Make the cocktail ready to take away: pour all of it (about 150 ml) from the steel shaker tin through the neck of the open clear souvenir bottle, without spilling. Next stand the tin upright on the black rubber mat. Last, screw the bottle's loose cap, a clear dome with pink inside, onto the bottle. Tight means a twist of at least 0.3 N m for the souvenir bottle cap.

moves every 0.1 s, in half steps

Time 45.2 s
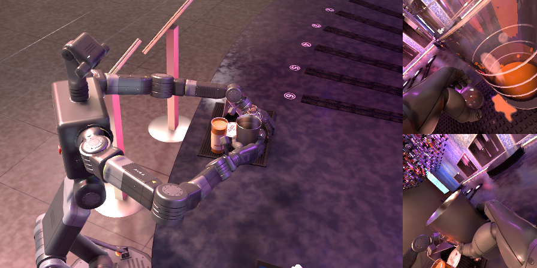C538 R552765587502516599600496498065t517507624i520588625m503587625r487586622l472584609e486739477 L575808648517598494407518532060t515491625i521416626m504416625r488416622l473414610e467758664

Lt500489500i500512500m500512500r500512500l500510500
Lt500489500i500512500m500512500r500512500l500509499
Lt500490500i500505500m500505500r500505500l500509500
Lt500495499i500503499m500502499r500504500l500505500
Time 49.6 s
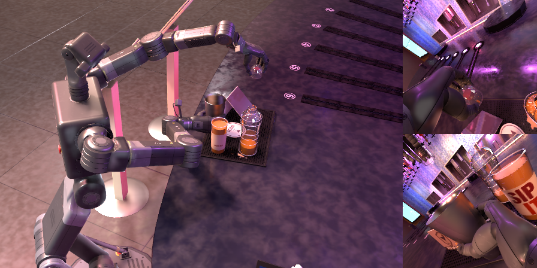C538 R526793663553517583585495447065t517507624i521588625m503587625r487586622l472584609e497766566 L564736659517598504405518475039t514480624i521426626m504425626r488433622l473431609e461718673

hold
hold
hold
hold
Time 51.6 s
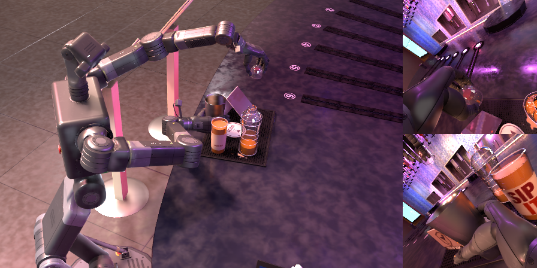C538 R526793663553517583585495447096t515488623i521604625m504606626r487605622l473603603e497766566 L564736659517598504405518475039t514480624i521426626m504425626r488433622l473431609e461718673

R497498497
R493496496503504497500
R489494491507506496500e491522505
R479492485510510493500t500501500e485538500
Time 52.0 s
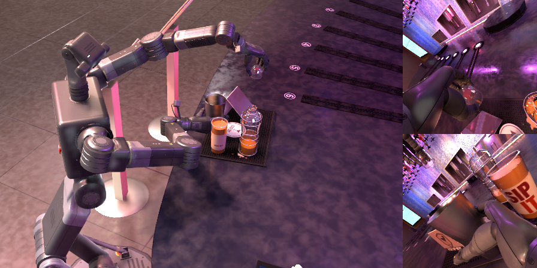C538 R525792662555514582583494445096t515487623i521605624m504606626r487607622l473603603e496768567 L564736659517598504405518475039t514480624i521426626m504425626r488433622l473431609e461718673

R471492477516514489500e481548499 L497498497
R457492472521510486500e476558494 L496500487500496500500
R449492466527504484500e477562484 L494504477500490500500
R442488462527494486500e491536475 L490506457502484499500
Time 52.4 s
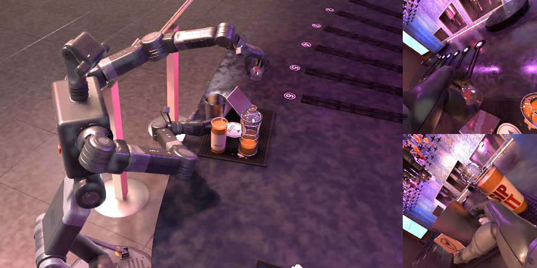C538 R516791657560497580580496440096t515488623i521605624m504606626r487607622l473603603e492779565 L564737657517598505406518470039t514480624i521426626m504425626r488433622l473431609e462718672

R439480461525486487500 L488514441502476499500
R441460460522478488500 L487516423500470500500
R446442463516474489500 L487520416500466500500e520492436
R451418464510470493500 L487522414500462500500e522492423
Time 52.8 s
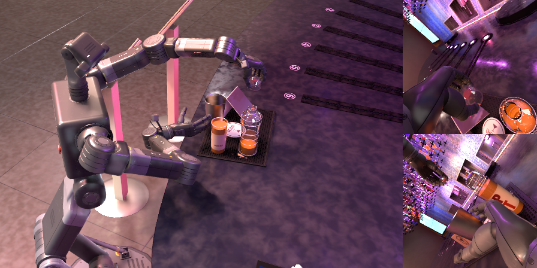C538 R504781650546482587588497452096t515488623i521605624m504606626r487607622l472603603e495779558 L562741642516598509415518451039t514480624i521426626m504425626r488433622l473431609e465717664

R453404465507468494500 L486524421500462500500e524496414
R454394467505468496500 L489522430500466500500
R456398469503468495500 L490520443500472500500
R462402469503470495500e533418454 L491512459500480500500
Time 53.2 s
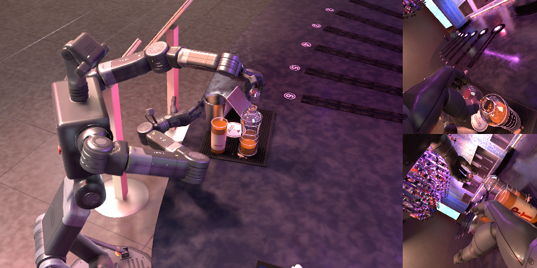C538 R495761643526478594596496473096t515488623i521605624m504606626r487607622l472603603e503767548 L560745628514598512428518433039t514480624i521426626m504425626r488433622l473431609e468717649

R472412468501472496500e531390456 L493508475501486502500
R497436466498480499500e525384449 L495502491
R522460461492486500500e516398429 L495500497500498500500
R554492454488492503500e506408415 L496498501e502502499
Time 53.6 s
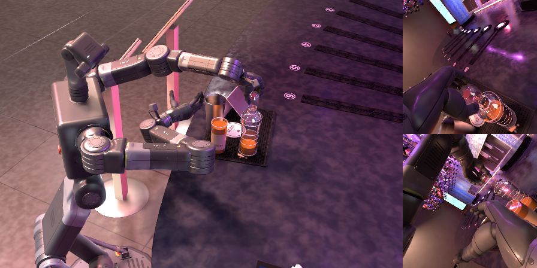C538 R496750635513481597599495486096t515488623i521605624m504606626r487607622l472604603e508746537 L560746626513598513431518430039t514480624i521426626m504425626r488433622l473431609e469718643

R575512450487498504500e497428407
R591524446483502505500
R593530445481504505500
R593532445481504505500
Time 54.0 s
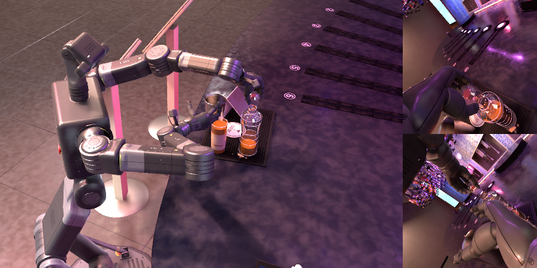C538 R515756624514493599599497486096t515488623i521605624m504606626r487607622l472604603e507735517 L560746626513598513431518430039t514480624i521426626m504425626r488433622l473431609e469718643

R593532447483504505500 Lt504463487m501517494
R596530449483504505500
R594530449481504505500
R593530447481504505500
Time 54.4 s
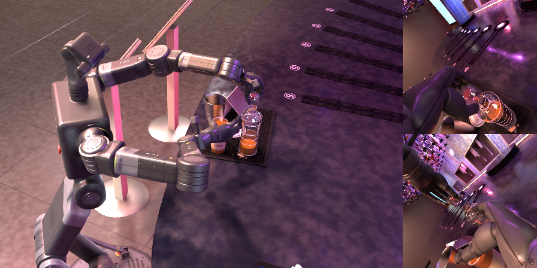C538 R535763614516506598599499484096t515488623i521605624m504606626r487607622l472604603e502733503 L560746626513598513431518430039t515480624i521426626m504425625r488433622l473431609e469718643

R593530447481504505500
R583526454483504505500
R572522459487504504500
R548516472490504503500 Lt503464488i499525493m501516495
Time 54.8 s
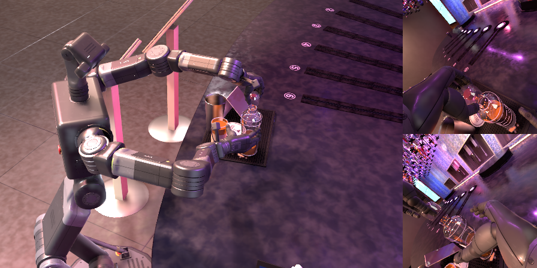C538 R552769604518516597598500482096t515488623i521605624m504606626r487607622l472604603e499732496 L560746626513598513431518430039t515480624i521426626m504425625r488433622l473431609e469718644

R531510483492502500500
R513502494
hold
hold
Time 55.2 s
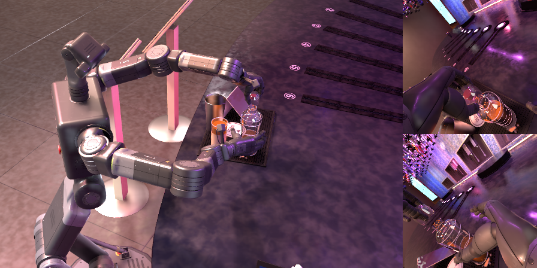C538 R555770603519519596598499481096t515488623i521605624m504606626r487607622l472604603e499731495 L560746626513598513431518430039t515480624i521426626m504425625r488433622l473431609e469718644

hold
hold
hold
L495498505
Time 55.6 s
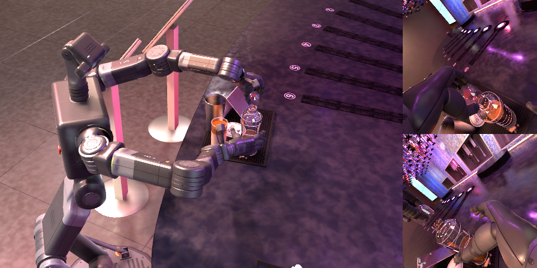C538 R555770603519519596598499481096t515488623i521605624m504606626r487607622l472604603e499731495 L560746626513598513431518430039t515480624i521426626m504425625r488433622l473431609e469718644

hold
hold
hold
hold
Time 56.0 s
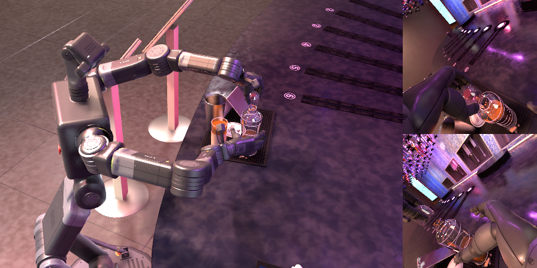C538 R555770603519519596598499481096t515488623i521605624m504606626r487607622l472604603e499731495 L560746626513598513431518430039t515480624i521426626m504425625r488433622l473431609e469718644

R498498501
hold
hold
hold
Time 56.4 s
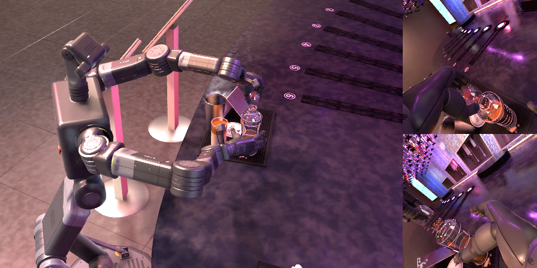C538 R555770603519519596598499481096t515488623i521605624m504606626r487607622l472604603e499731495 L560746626513598513431518430039t515480624i521426626m504425625r488433622l473431609e469718644

hold
hold
hold
hold
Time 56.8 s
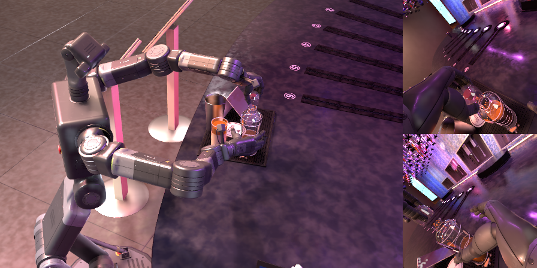C538 R555770603519519596598499481096t515488623i521605624m504606626r487607622l472604603e499731495 L560746626513598513431518430039t515480624i521426626m504425625r488433622l473431609e469718644

hold
hold
hold
hold
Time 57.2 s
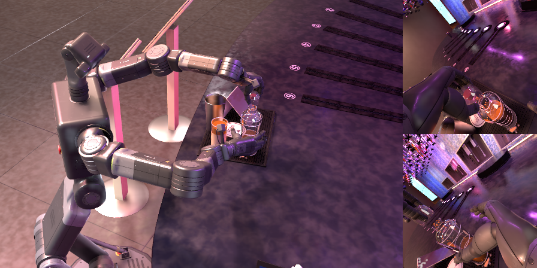C538 R555770603519519596598499481096t515488623i521605624m504606626r487607622l472604603e499731495 L560746626513598513431518430039t515480624i521426626m504425625r488433622l473431609e469718644

hold
Lt502464488i499524493
hold
hold
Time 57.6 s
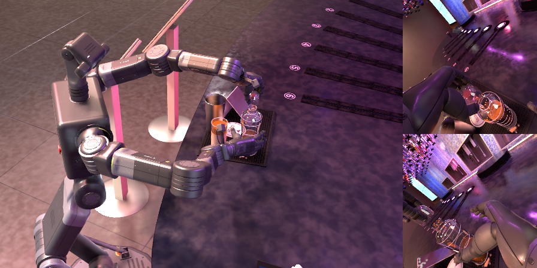C538 R555770603519519596598499481096t515488623i521605624m504606626r487607622l472604603e499731495 L560746626513598513431518430039t514480624i520426626m504425625r488433622l473431609e469718644

hold
hold
hold
hold
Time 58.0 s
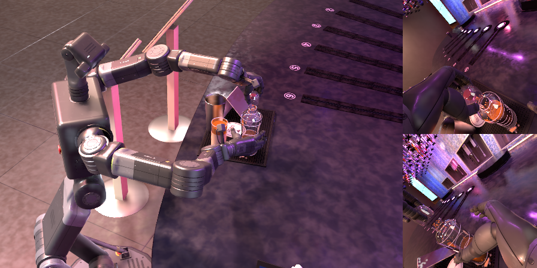C538 R555770603519519596598499481096t515488623i521605624m504606626r487607622l472604603e499731495 L560746626513598513431518430039t514480624i520426626m504425625r488433622l473431609e469718644

hold
hold
hold
hold
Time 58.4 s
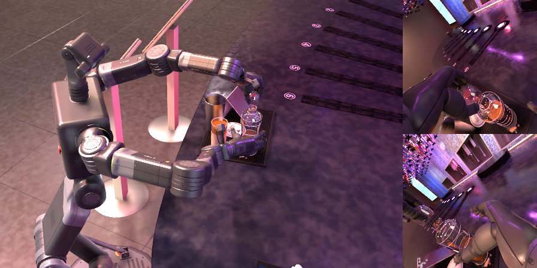C538 R555770603519519596598499481096t515488623i521605624m504606626r487607622l472604603e499731495 L560746626513598513431518430039t514480624i520426626m504425625r488433622l473431609e469718644

hold
hold
hold
hold
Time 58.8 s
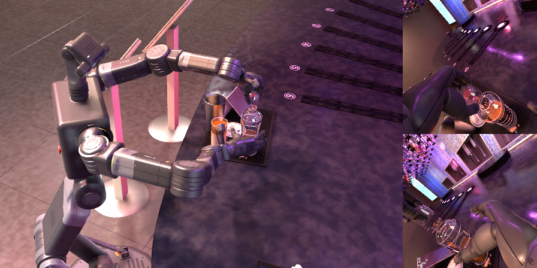C538 R555770603519519596598499481096t515488623i521605624m504606626r487607622l472604603e499731495 L560746626513598513431518430039t514480624i520426626m504425625r488433622l473431609e469718644

hold
hold
hold
hold
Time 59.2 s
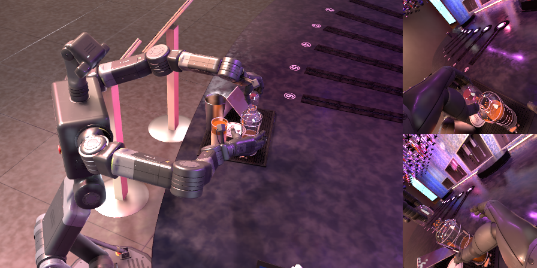C538 R555770603519519596598499481096t515488623i521605624m504606626r487607622l472604603e499731495 L560746626513598513431518430039t514480624i520426626m504425625r488433622l473431609e469718644

hold
hold
hold
hold
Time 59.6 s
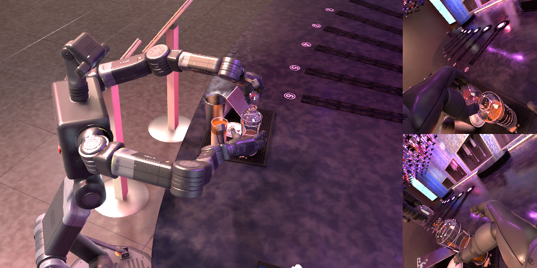C538 R555770603519519596598499481096t515488623i521605624m504606626r487607622l472604603e499731495 L560746626513598513431518430039t514480624i520426626m504425625r488433622l473431609e469718644

hold
hold
hold
hold
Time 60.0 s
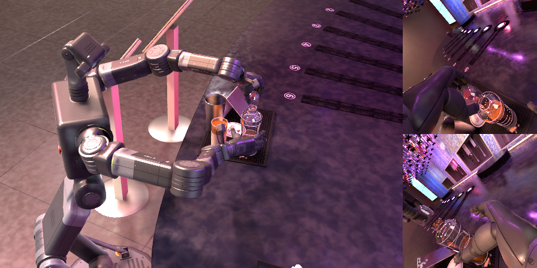C538 R555770603519519596598499481096t515488623i521605624m504606626r487607622l472604603e499731495 L560746626513598513431518430039t514480624i520426626m504425625r488433622l473431609e469718644

hold
hold
hold
hold
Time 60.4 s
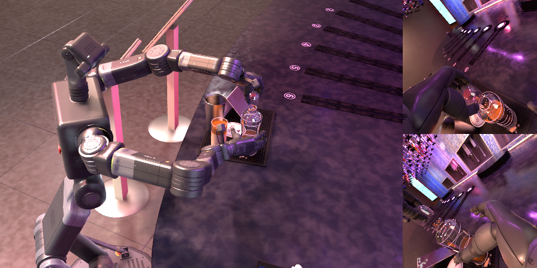C538 R555770603519519596598499481096t515488623i521605624m504606626r487607622l472604603e499731495 L560746626513598513431518430039t514480624i520426626m504425625r488433622l473431609e469718644

hold
hold
hold
hold
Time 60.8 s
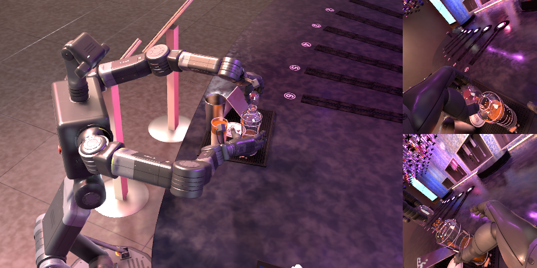C538 R555770603519519596598499481096t515488623i521605624m504606626r487607622l472604603e499731495 L560746626513598513431518430039t514480624i520426626m504425625r488433622l473431609e469718644

hold
hold
hold
hold
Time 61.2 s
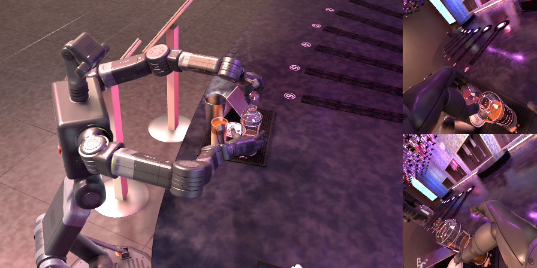C538 R555770603519519596598499481096t515488623i521605624m504606626r487607622l472604603e499731495 L560746626513598513431518430039t514480624i520426626m504425625r488433622l473431609e469718644

hold
hold
hold
hold
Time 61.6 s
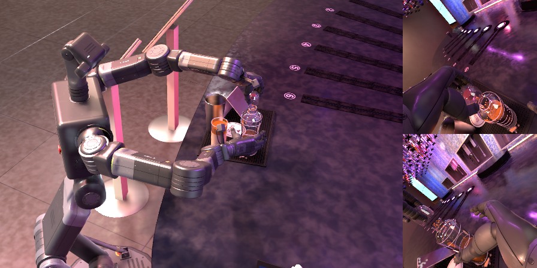C538 R555770603519519596598499481096t515488623i521605624m504606626r487607622l472604603e499731495 L560746626513598513431518430039t514480624i520426626m504425625r488433622l473431609e469718644

hold
hold
hold
hold
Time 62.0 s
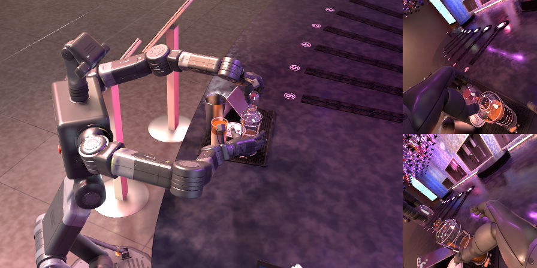C538 R555770603519519596598499481096t515488623i521605624m504606626r487607622l472604603e499731495 L560746626513598513431518430039t514480624i520426626m504425625r488433622l473431609e469718644

hold
hold
hold
hold
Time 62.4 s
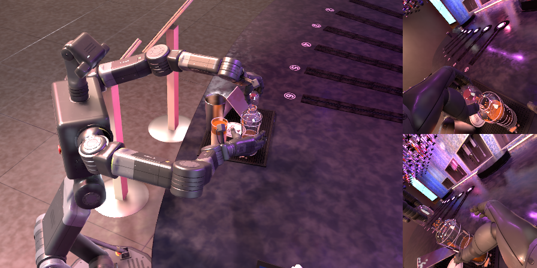C538 R555770603519519596598499481096t515488623i521605624m504606626r487607622l472604603e499731495 L560746626513598513431518430039t514480624i520426626m504425625r488433622l473431609e469718644

hold
hold
hold
hold
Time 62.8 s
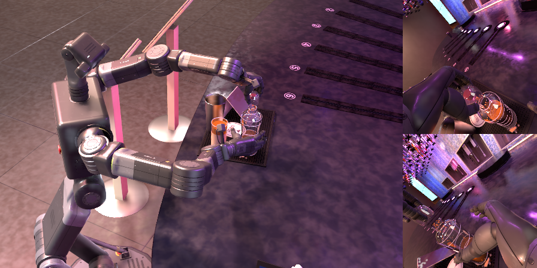C538 R555770603519519596598499481096t515488623i521605624m504606626r487607622l472604603e499731495 L560746626513598513431518430039t514480624i520426626m504425625r488433622l473431609e469718644

hold
hold
hold
hold
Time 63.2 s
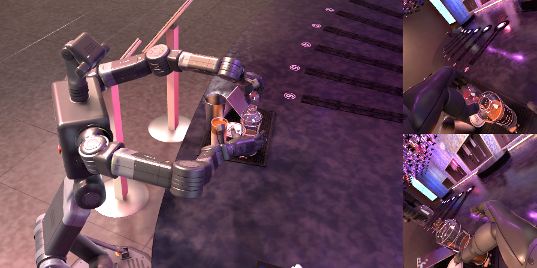C538 R555770603519519596598499481096t515488623i521605624m504606626r487607622l472604603e499731495 L560746626513598513431518430039t514480624i520426626m504425625r488433622l473431609e469718644

hold
hold
hold
hold
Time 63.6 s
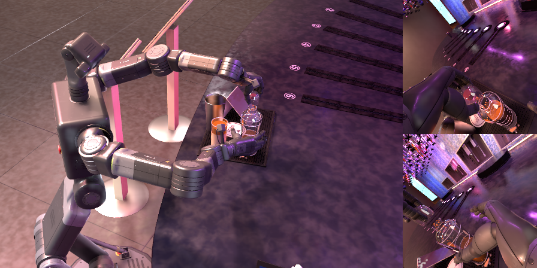C538 R555770603519519596598499481096t515488623i521605624m504606626r487607622l472604603e499731495 L560746626513598513431518430039t514480624i520426626m504425625r488433622l473431609e469718644

hold
hold
hold
hold
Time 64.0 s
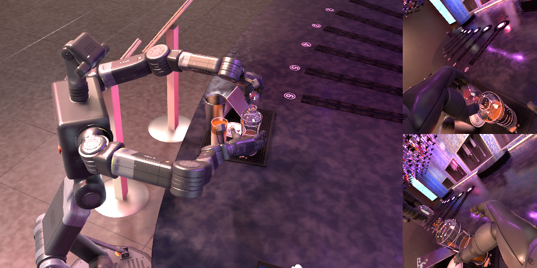C538 R555770603519519596598499481096t515488623i521605624m504606626r487607622l472604603e499731495 L560746626513598513431518430039t514480624i520426626m504425625r488433622l473431609e469718644

hold
hold
hold
hold
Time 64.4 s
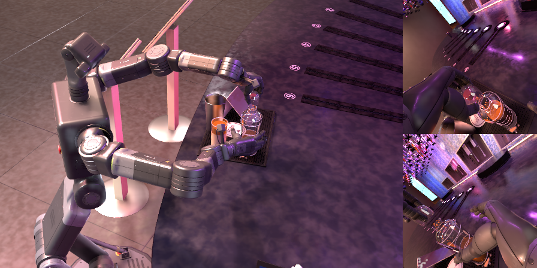C538 R555770603519519596598499481096t515488623i521605624m504606626r487607622l472604603e499731495 L560746626513598513431518430039t514480624i520426626m504425625r488433622l473431609e469718644

hold
hold
hold
hold
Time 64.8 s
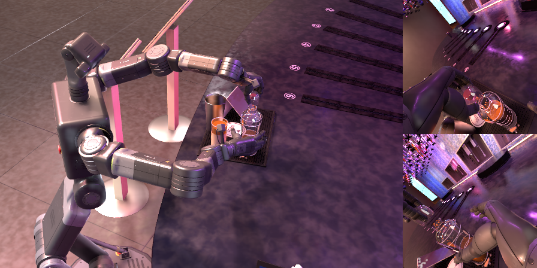C538 R555770603519519596598499481096t515488623i521605624m504606626r487607622l472604603e499731495 L560746626513598513431518430039t514480624i520426626m504425625r488433622l473431609e469718644

hold
hold
hold
hold
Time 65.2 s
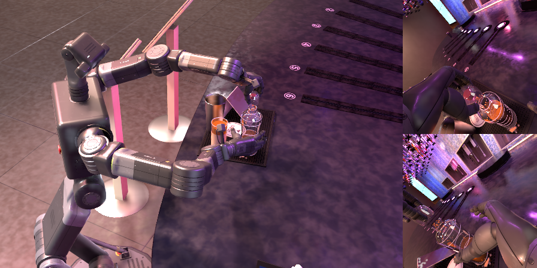C538 R555770603519519596598499481096t515488623i521605624m504606626r487607622l472604603e499731495 L560746626513598513431518430039t514480624i520426626m504425625r488433622l473431609e469718644

hold
hold
hold
L498504507488494501500
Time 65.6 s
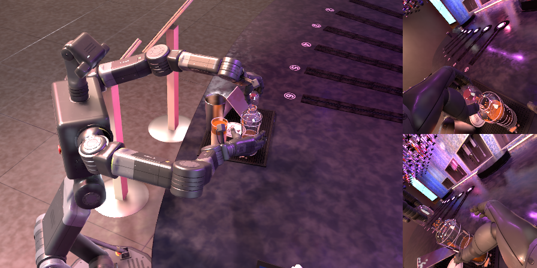C538 R555770603519519596598499481096t515488623i521605624m504606626r487607622l472604603e499731495 L560746626513598512431518430039t514480624i520426626m504425625r488433622l473431609e469718644

L499510511476490503500
L499514517467490501500
L497514519465496499500
L495512520464500498500
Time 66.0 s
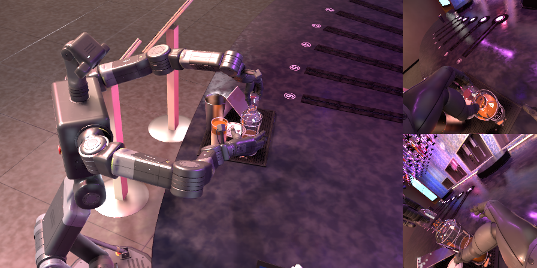C538 R555770603519519596598499481096t515488623i521605624m504606626r487607622l472604603e499731495 L560750628512599490435500424039t514480624i520426626m504425625r488433622l473431609e469720649

L494510516468500498500
R499500511 L494508510479500498500
R502508522 L496508499
R507518542 L496504495
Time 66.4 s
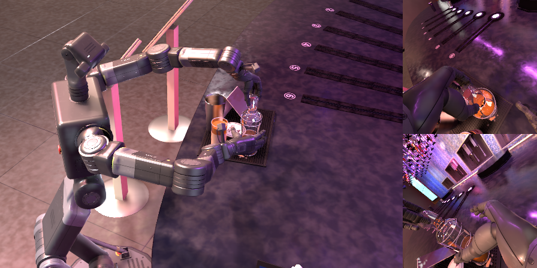C538 R555772606519519596598499481096t515488623i521605624m504606626r487607622l472604603e500732497 L560752629513597478435492425039t514480624i520426626m504425625r488433622l473431609e468723657

R510524557 L498502492
R512526565 L498500492502500501500
R509526564 L498498492506500500500
R507524556 L497498488517500501500
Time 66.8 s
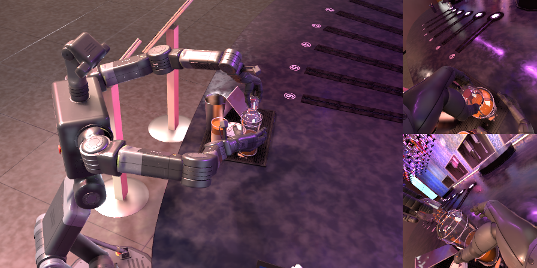C538 R558777618518519596598499481096t515488623i521605624m504606626r487607622l472604603e505736509 L560752628513597481435494425039t514480624i520426626m504425625r488433622l473431609e469723655

R507518548 L496500487527500501500
R504514538 L495502483535500501500
R503510532 L496504487538500502500
R503508524 L495504491532500502500
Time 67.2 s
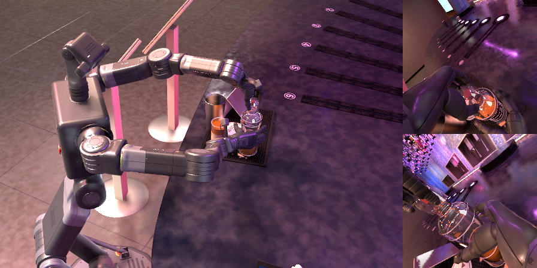C538 R560781626519519596598499481096t515488623i521605624m504606626r487607622l472604603e507739518 L560753625511599505435511425039t514480624i520426626m504425625r488433622l473431609e470722645

R501504518 L497506497523500500500
R499502511 L496504501513500501500
hold
R498498501500500500500
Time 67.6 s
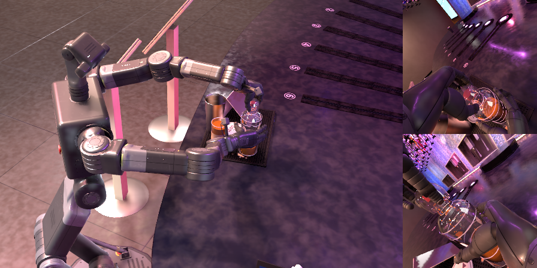C538 R560782628519519596598499481096t515488623i521605624m504606626r487607622l472604603e507739521 L560754625510599513434516426039t514480624i520426626m504425625r488433622l473431609e471722641

hold
hold
hold
hold
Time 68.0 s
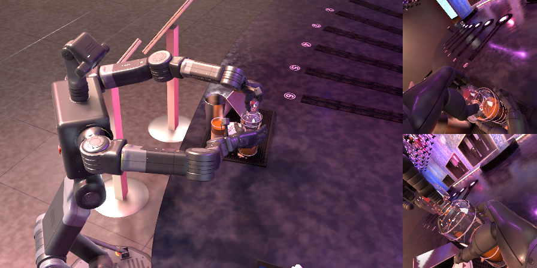C538 R560781627519519596598500481096t515488623i521605624m504606626r487607622l472604603e507739520 L560754625510599513434516426039t514480624i520426626m504425625r488433622l473431609e471722641

hold
hold
hold
hold
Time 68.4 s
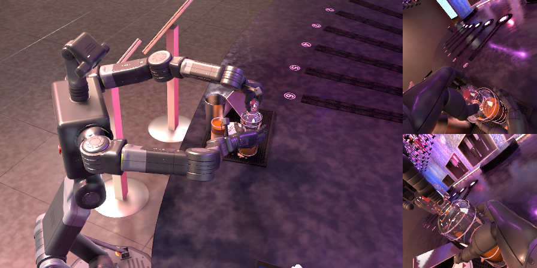C538 R560782627519519596598500481096t515488623i521605624m504606626r487607622l472604603e507739520 L560754625510599513434516426039t514480624i520426626m504425625r488433622l473431609e471722641

hold
hold
hold
hold
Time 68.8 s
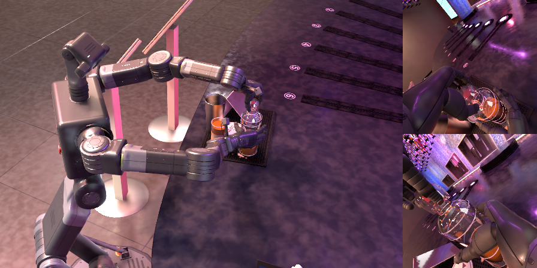C538 R560781627519519596598500481096t515488623i521605624m504606626r487607622l472604603e507739520 L560754625510599513434516426039t514480624i520426626m504425625r488433622l473431609e471722641

hold
hold
hold
hold
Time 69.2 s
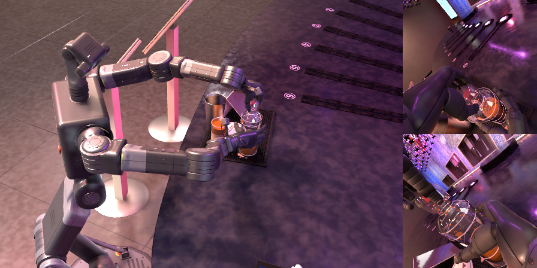C538 R560781627519519596598500481096t515488623i521605624m504606626r487607622l472604603e507739520 L560754625510599513434516426039t514480624i520426626m504425625r488433622l473431609e471722641

hold
hold
hold
hold
